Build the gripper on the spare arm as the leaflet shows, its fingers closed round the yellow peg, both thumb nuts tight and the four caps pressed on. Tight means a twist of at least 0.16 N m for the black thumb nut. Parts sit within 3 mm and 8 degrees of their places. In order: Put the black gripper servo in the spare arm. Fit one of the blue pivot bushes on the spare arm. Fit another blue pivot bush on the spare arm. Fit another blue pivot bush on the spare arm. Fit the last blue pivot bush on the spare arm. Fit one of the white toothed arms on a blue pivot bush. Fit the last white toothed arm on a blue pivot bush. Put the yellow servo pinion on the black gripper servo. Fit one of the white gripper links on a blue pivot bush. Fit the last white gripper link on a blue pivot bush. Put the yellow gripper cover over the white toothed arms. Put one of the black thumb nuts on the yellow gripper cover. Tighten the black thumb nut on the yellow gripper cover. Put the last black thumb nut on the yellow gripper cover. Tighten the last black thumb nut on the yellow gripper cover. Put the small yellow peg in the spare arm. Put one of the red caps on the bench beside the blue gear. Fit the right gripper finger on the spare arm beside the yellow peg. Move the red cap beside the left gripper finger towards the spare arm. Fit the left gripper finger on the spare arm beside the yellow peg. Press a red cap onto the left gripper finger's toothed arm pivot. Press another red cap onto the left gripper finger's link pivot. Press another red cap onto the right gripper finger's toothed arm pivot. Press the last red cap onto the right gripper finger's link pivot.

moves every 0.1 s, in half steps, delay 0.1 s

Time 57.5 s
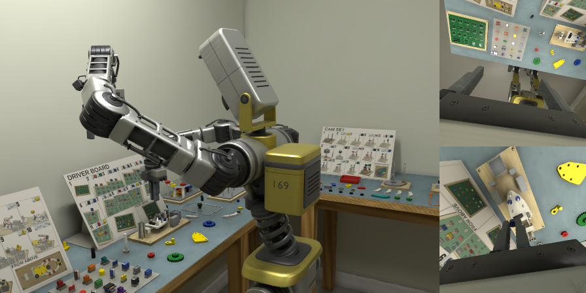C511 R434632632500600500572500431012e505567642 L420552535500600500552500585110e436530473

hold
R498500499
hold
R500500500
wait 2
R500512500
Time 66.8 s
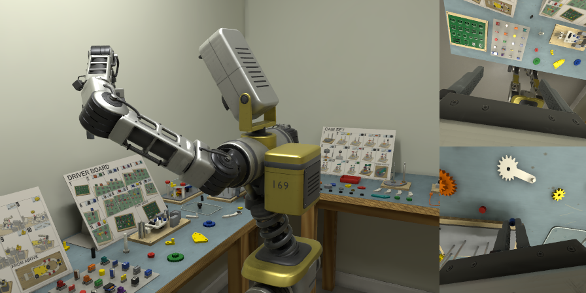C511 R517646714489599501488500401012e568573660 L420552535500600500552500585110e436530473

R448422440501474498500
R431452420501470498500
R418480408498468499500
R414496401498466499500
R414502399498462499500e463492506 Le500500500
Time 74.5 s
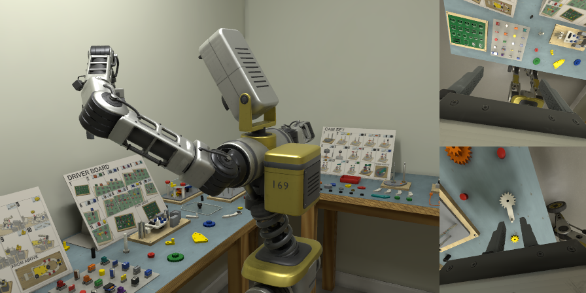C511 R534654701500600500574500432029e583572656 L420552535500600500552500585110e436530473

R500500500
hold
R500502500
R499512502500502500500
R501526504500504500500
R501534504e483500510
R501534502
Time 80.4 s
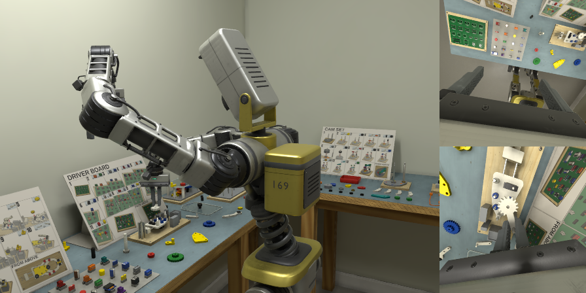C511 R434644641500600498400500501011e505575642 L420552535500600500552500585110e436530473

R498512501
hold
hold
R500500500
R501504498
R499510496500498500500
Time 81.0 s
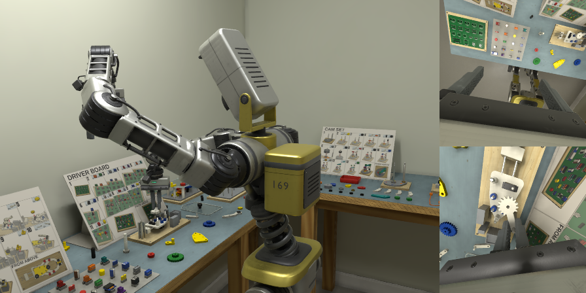C511 R434645641500600499400500501011e504576641 L420552535500600500552500585110e436530473

R499512498
R499512498
R498510499
R498510499
R500510500
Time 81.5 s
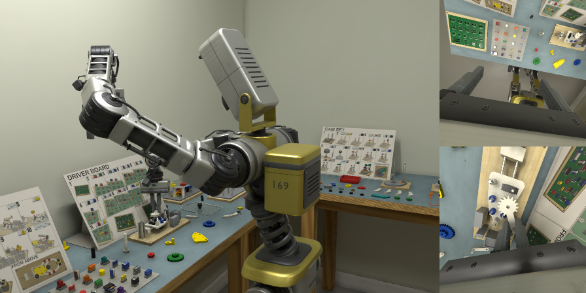C511 R433648640500600499400500500011e504578640 L420552535500600500552500585110e436530473

R501510498
R501510498
R501510498498500499500
R500510500
R500508500
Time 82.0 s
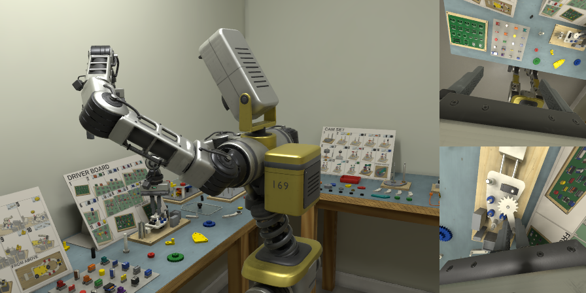C511 R433651640500600498400500500011e503579640 L420552535500600500552500585110e436530473

hold
hold
R500504500500500500514
R500504500500500500507
hold
R500498500
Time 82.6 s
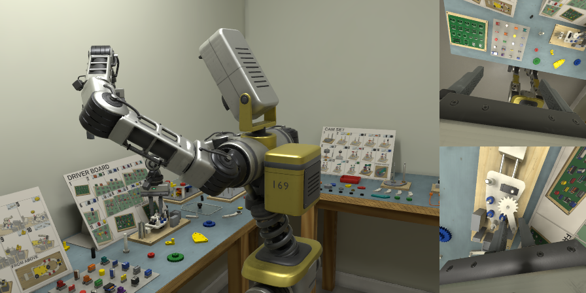C511 R433651640500600498400500500018e503580640 L419552535500600500552500585110e436530473

hold
hold
hold
hold
R500482500
R503458503
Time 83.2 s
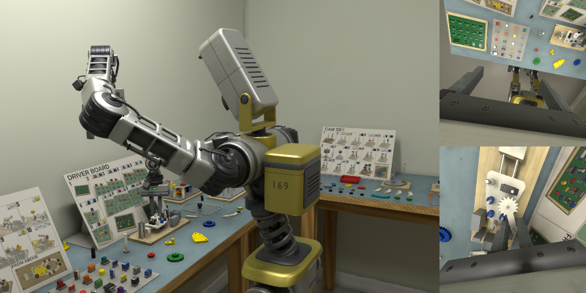C511 R433650640500600498400500500018e504579640 L420552535500600500552500585110e436530473

R519438507
R537428515500498500540
R559436527500496500540e561456548
R577452536500494500540
R586462541500494500540
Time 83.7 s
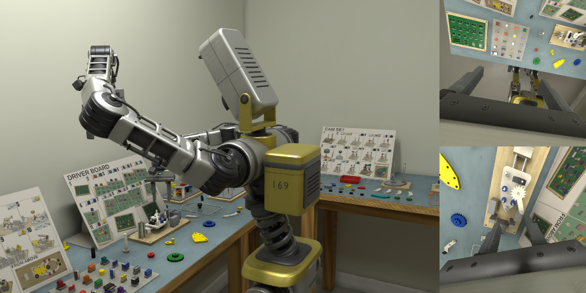C511 R443634645499600499400499498058e517569651 L420552535500600500552500585110e436530473

R588466541500494500540
R589468544499494498540
R591468546499494498540
R591468544501494498535
R591466544501494498500
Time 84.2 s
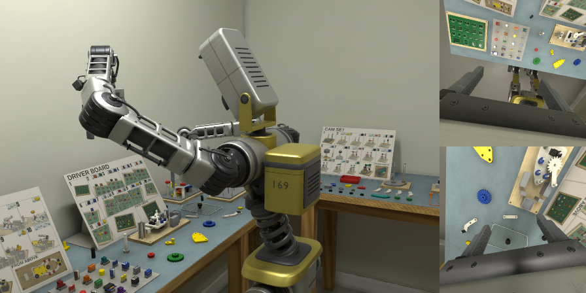C511 R468624657499600499400499492109e543565660 L420552535500600500552500585110e436530473

R590466542501494498500
R588466541500494500500
R588468543500494500500
R588470543501496498500
R579472537501496498500
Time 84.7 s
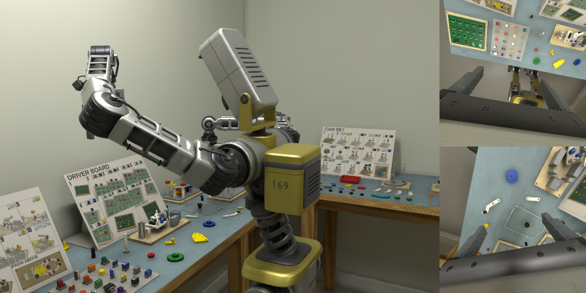C511 R493615669499600499401499486110e567565660 L420552535500600500552500585110e436530473

R566474531
R545482523
R527490514500498500500
R512498508
R503500503
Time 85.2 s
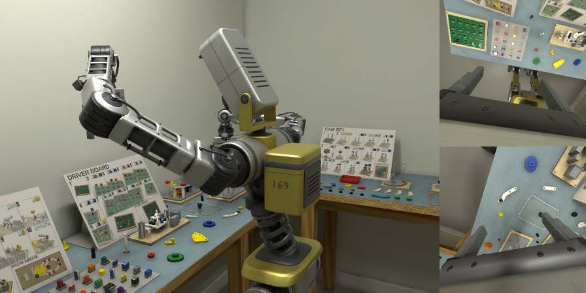C511 R507610675499600500401499484110e576565658 L420552535500600500552500585110e436530473

hold
hold
B500500502
B501500507
B502500515
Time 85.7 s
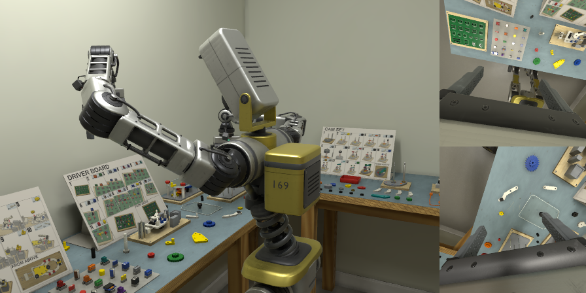C511 R505610675500600500401499483110e575565658 L420552534500600500551500586110e436530472

B502500523
R498500499 B503500531
L501500498 B504500538
R498500499 B504500545
B505500551
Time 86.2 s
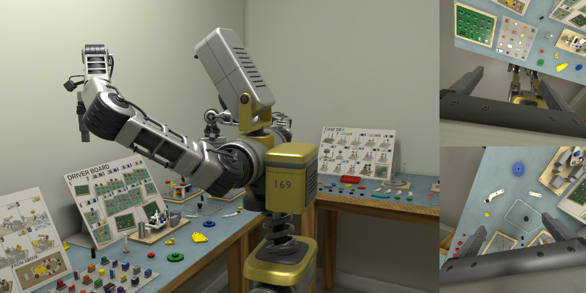C511 R482610670500600500405500469110e556565663 L419552518500600500538500592110e444530461

L501500498 B506501557
B506501562
R499500498 L499500498 B506500567
B507500571
R500500500 B507501575
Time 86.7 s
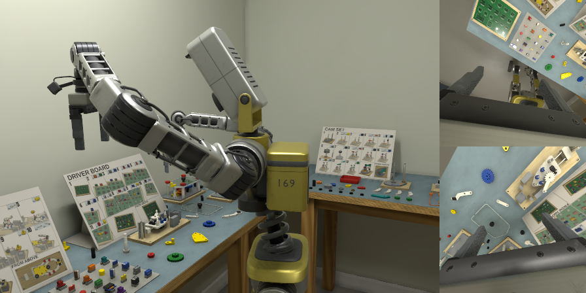C511 R450610656500600499415500448110e520565666 L422552493500600500516500599110e461530441

B507501577
B508500579
B508500581
B508501581
B508501580
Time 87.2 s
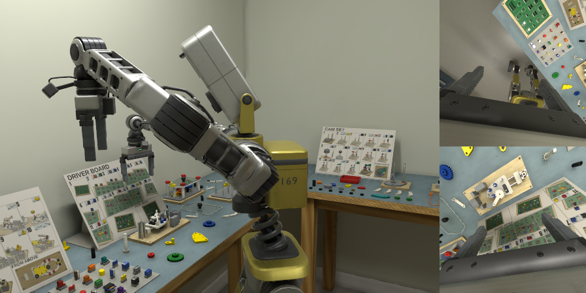C511 R409610621500600499437500423110e477565656 L438552458500600500482500598110e489530424

B508500579
R500500500 B507500578
B507501575
B507501571
B507500567
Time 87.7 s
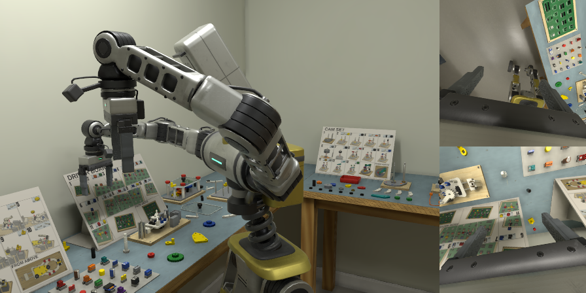C511 R387610586500600500459500409110e439565635 L458552437500600500457500590110e519530417

B506500563
B505500557
B505501551
B505500545
R499500502 B504500538
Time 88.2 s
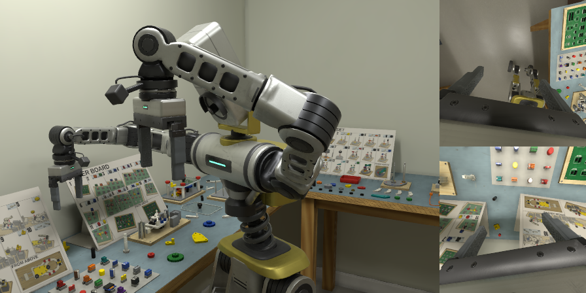C511 R376610552500600500481500402110e417565613 L478552423500600500438500578110e541530417

L498500501 B503500531
B502500523
B501500516
R499500504 L498500501 B501500508
B498500502
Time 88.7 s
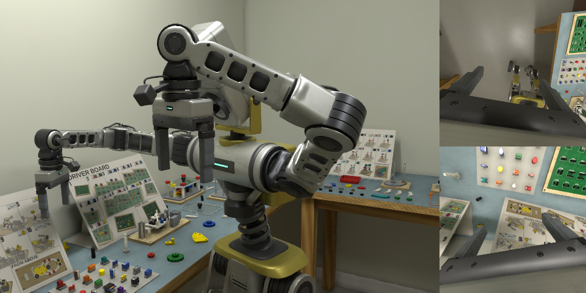C511 R374610542500600500488500401110e410565604 L485552420500600500433500574110e549530418

B490500501
R502500501 B480500503
L505498504 B470500505
B461500507
B454500509
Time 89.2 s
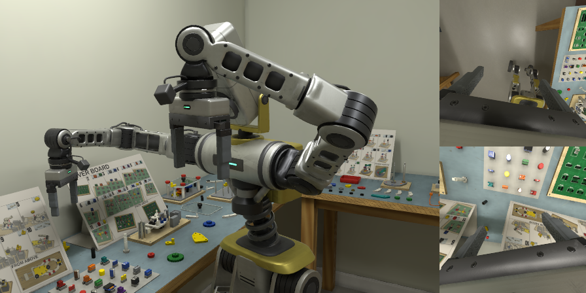C511 R385610550500600500490500401110e419565611 L498552429500600500431500573110e560530427

B447499510
B442499510
B438499511
B435500511
B434500512
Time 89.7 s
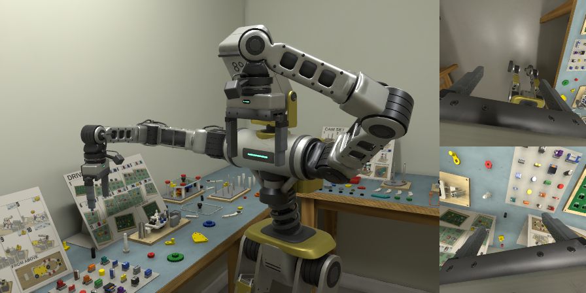C511 R406610566500600500493500400110e439565630 L524552450500600500429500570110e588530452

B434499512
B436499511
B439499510
B444500510
B449500509
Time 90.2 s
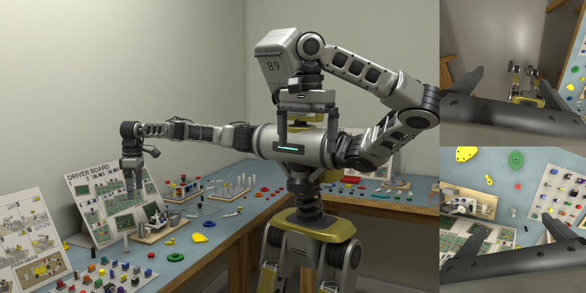C511 R431610585500600499498499400110e460565650 L553552474500600500426500567110e617530479

B456500508
B465499506
B474499505
B483500503
B492501501
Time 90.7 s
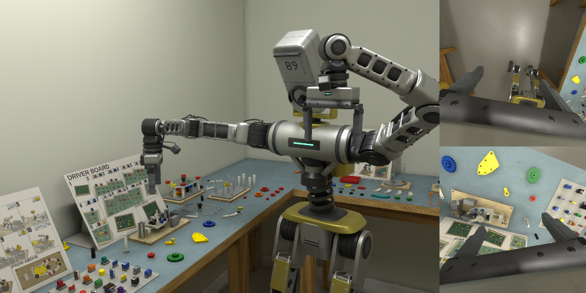C511 R443610596500600499500499400110e471566661 L568552488500600500424500565110e631530493

B503500494
B514500481
B525499466
R498502501 L494502498 B534498452
B541498442
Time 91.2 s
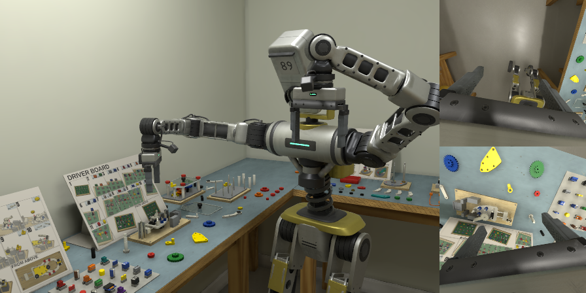C511 R435610605500600500488500401110e471566666 L545552482500600500433500574110e614530483

R498502501500502500500 L496500501 B545498435
B548497431
B548497432
B544497437
B538497444
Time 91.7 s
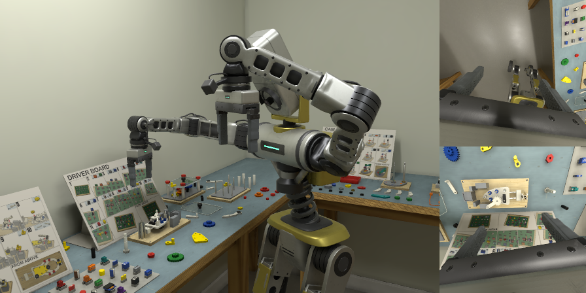C511 R421610626500600500462500407110e472566676 L497552479500600500453500588110e563530463

B531498455
B522499469
R502498499 B511500485
R503498497 L507500498
R503498497500498500500
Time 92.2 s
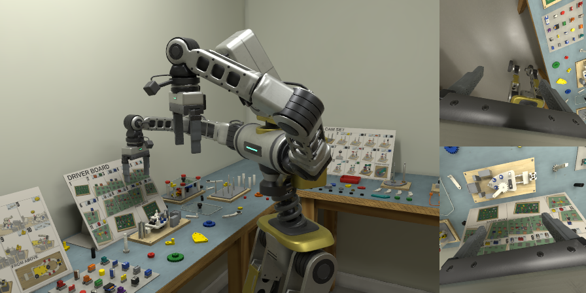C511 R418610634500600499455500411110e473566680 L482552481500600500461500592110e542530459

hold
R498500501
hold
hold
hold
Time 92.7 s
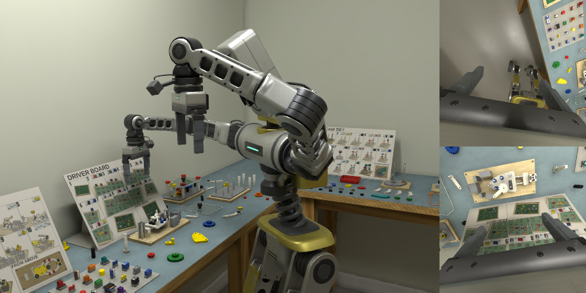C511 R418610633500600499456500410110e472565680 L483552481500600500461500592110e543530459

hold
R504492516500500500460
R508484538500500500460
R515484573500500500460
R519486597500504500483
R519492586500524500500
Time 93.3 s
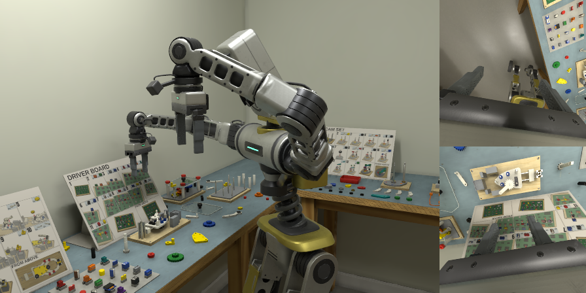C511 R421607648500600499455499411053e481567686 L482552481500600500461500592110e543530459

R514496562500546500500
R509500542501560498500
R506502529501570498500
R506502524502574501500
R506502523502572501500
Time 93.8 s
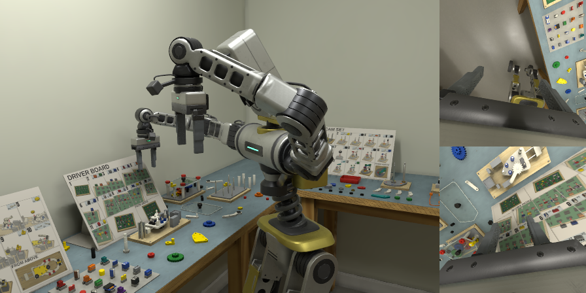C511 R423606659500600499417500444053e487569689 L482552481500600500461500592110e543530459

R506500523500572500500
R506500523500572500500
R505502518500572500500
R503502518500574500500
R503500518500574500500
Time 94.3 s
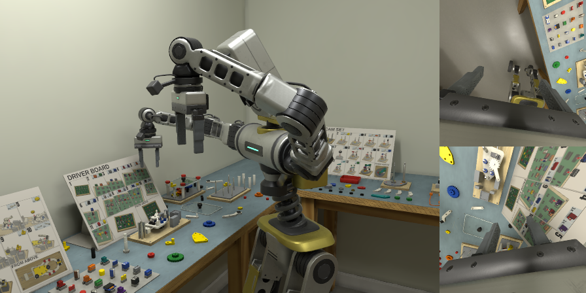C511 R425607666500600500402500518053e491569691 L482552481500600500461500592110e543530459

R503500519500572500500
R505502518500572500500e510506503
R506502516500574500500e508510502 Le500502500
R506500516500574500500
R504498516500572500500
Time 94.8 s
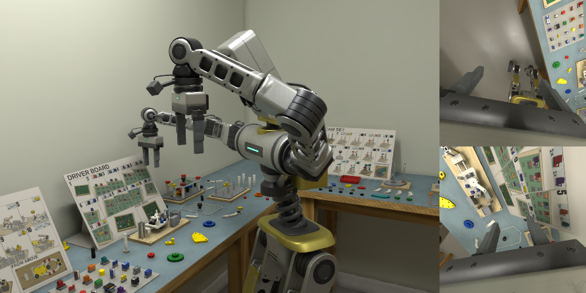C511 R426607670499600500432500573053e493571691 L482552481500600500461500592110e542530459

R506500516500572500500
R506500516500572500500
R505500518500572500500
R505500518500574500500
R505500518500574500500
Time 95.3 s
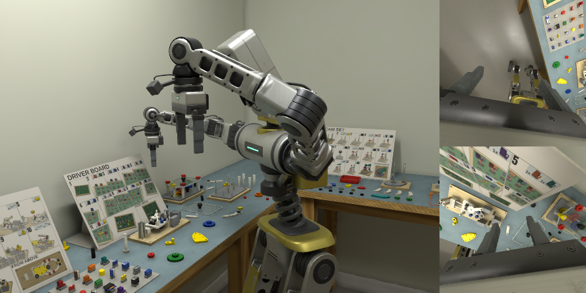C511 R428607675499600500502500600053e496571692 L482552481500600500461500592110e542530459

R503502518500572500500
R504502516501572498500e504506499
R504500516501572498500e502506499
R503500518500574500500e504504501
R503500518500574500500e506502502
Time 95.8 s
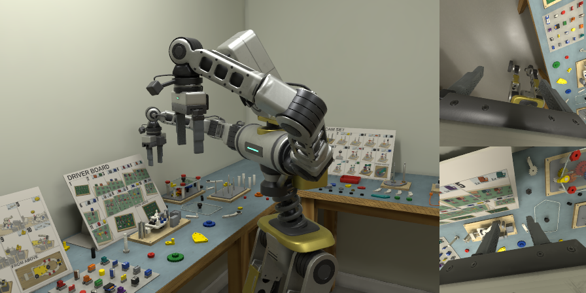C511 R429607680500600500561500579053e497572693 L482552481500600500461500592110e542530459

R503502518500572500500e506502502
R503500519500572500500e504502501
R502500521500572500500e502502501
R502500521500574500500e504502501
R503500519500574500500e504502501
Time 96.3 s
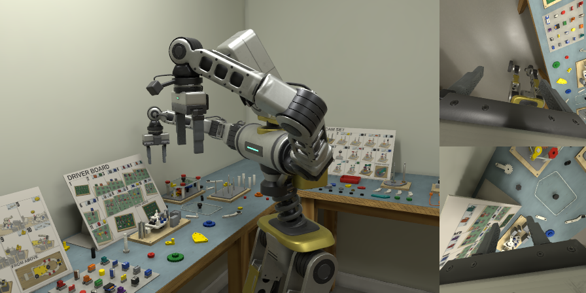C511 R430607686500600500599500514053e498572693 L482552481500600500461500592110e542530459

R505500518500572500500
R505500518500572500500
R505500520500572500500
R505502520500572500500
R507504521500574500500
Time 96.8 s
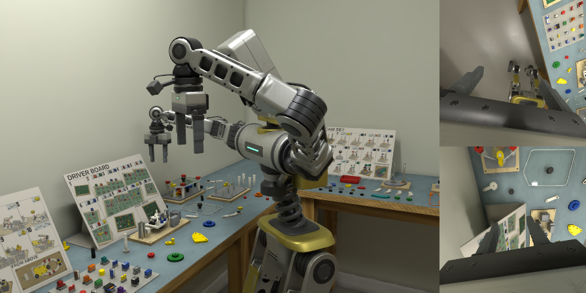C511 R431607691500600500584500447053e500572694 L482552481500600500461500592110e542530459

R508504523500574500500e508508500
R509510527500568500500e506508502
R510534540500550500500e512506503
R511558551500528500500e520506503
R509570542500512500500e518506503
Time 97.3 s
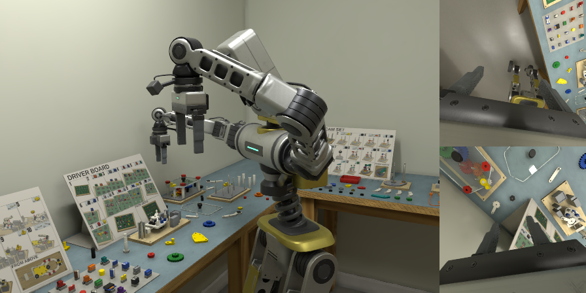C511 R433613699500600500547500412053e504574694 L482552481500600500460500592110e542530459

R508570523e514508502
R506554510e512506501
R499534502
R500518500
hold
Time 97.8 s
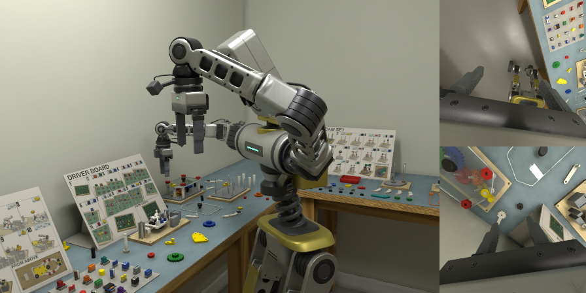C511 R434628704500600500544500410053e506575695 L482552481500600500461500592110e542530459

hold
hold
R493512504
R485528508
R475552514
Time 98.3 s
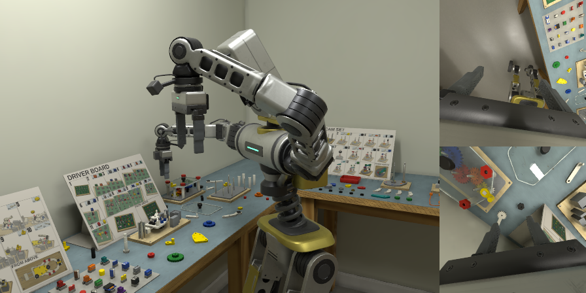C511 R433631705500600500544500410053e504575694 L482552481500600500461500592110e542530459

R468570518
R462580516
R463580514
R468568516
R475554516
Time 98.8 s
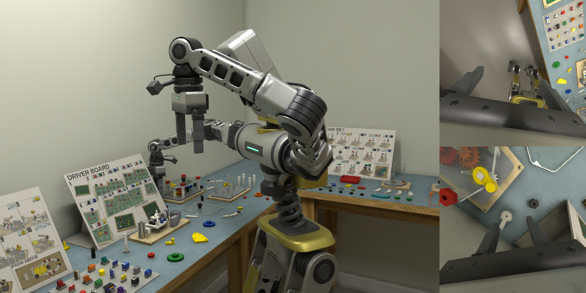C511 R423653710500600499544499410053e488572689 L482552481500600500461500592110e542530459

R484538514
R490524512502500501500
R496512507
hold
hold
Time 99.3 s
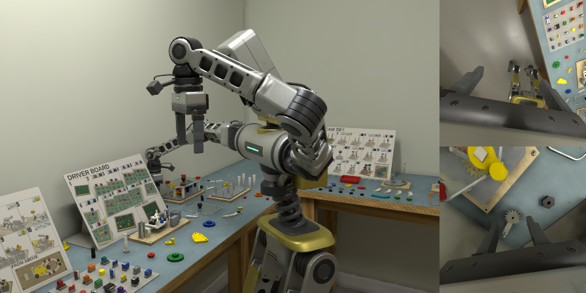C511 R421657712500600500544500410053e481572686 L482552481500600500461500592110e542530459

hold
R500502500
R502504501500496500500
R504508501
R504512499
R502514499
R502512501
